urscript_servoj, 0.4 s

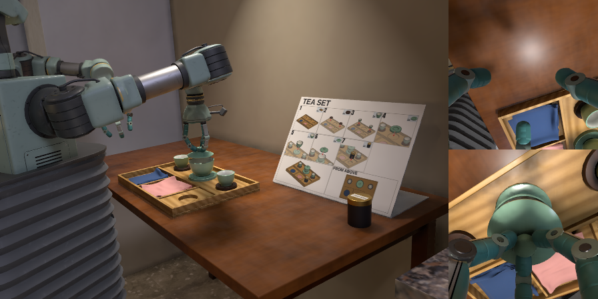R joints 105 33 -110 89 -106 95 18, 548 -191 121, 0 0 -100, -99 -10 0, 18, tips 0 -16 147, 16 10 146, -14 9 146. L joints 111 37 -110 99 -106 86 25, 545 179 158, 16 -7 -98, 97 -15 17, 75, tips 0 45 146, 39 -23 146, -39 -23 146. Torso joints 304. Base. Camera -536 -987 442, 82 52 -24, 52 -85 -7
servoj([1.8390, 0.5759, -1.9116, 1.5572, -1.8431, 1.6570, 0.3189]) # right
rq_move(223) # right
set_thumb([0.000, -0.016, 0.147]) # right
set_index([0.016, 0.010, 0.146]) # right
set_middle([-0.014, 0.009, 0.146]) # right
servoj([1.9395, 0.6476, -1.9195, 1.7361, -1.8442, 1.5014, 0.4427]) # left
rq_move(121) # left
set_thumb([0.000, 0.045, 0.146]) # left
set_index([0.039, -0.023, 0.146]) # left
set_middle([-0.039, -0.023, 0.146]) # left
set_torso([0.304])
set_base([0.000, 0.000, 0.0000])

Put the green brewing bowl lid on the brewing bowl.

servoj([1.8154, 0.5767, -1.9130, 1.5588, -1.8544, 1.6360, 0.3324]) # right
rq_move(250) # right
set_thumb([0.000, -0.005, 0.142]) # right
set_index([0.002, 0.001, 0.139]) # right
set_middle([-0.003, 0.002, 0.140]) # right
rq_move(119) # left
set_thumb([0.000, 0.046, 0.146]) # left
set_index([0.040, -0.023, 0.146]) # left
set_middle([-0.040, -0.022, 0.146]) # left
set_base([0.000, 0.000, 0.0001])
